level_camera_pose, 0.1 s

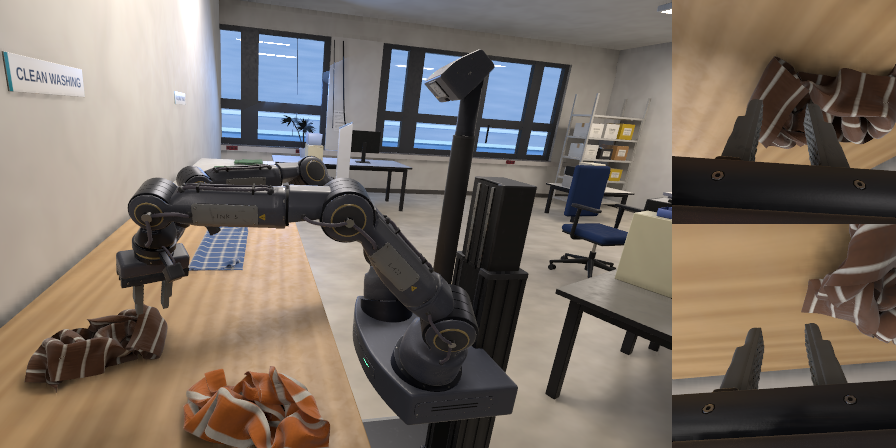R -415 375 854, -43 90 -7, 16 0 -99, 34. L -328 370 648, -20 95 23, -78 -1 -62, 34. Base. Camera 1318, 2 28 96, 100 -7 0
R396594464457590493516500401034 L418592412480595523422499438034 B500500500

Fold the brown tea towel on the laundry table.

R391598460453588493516500401034 L414596414480594527414496448034
